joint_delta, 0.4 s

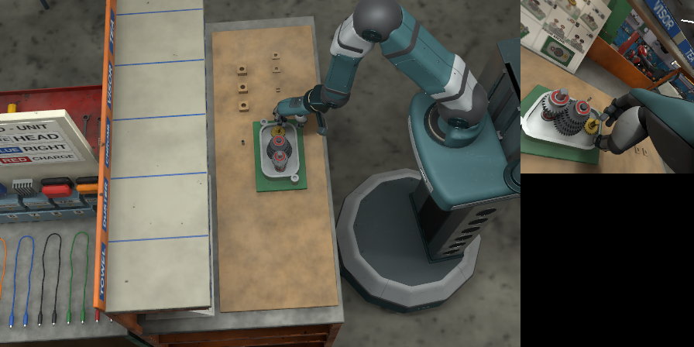R joints 28 37 139 -33 0, 431 -182 143, 0 0 -100, 88 -48 0, 26, tips 16 26 124, 24 67 125, 7 67 125. Torso joints 830. Camera 603 628 1827, -3 -37 -93, -98 19 -4

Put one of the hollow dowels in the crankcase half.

R619598500404495489t500505499i500497500m500497500
